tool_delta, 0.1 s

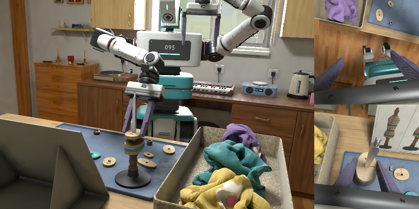R -61 332 914, -22 82 -53, -93 0 37, 51. L 189 59 1330, 0 100 0, -100 0 -2, 128. Base. Camera 514, 1 25 97, 100 -4 0

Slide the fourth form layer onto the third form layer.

R493501511500500500492 L500500500 B500500500
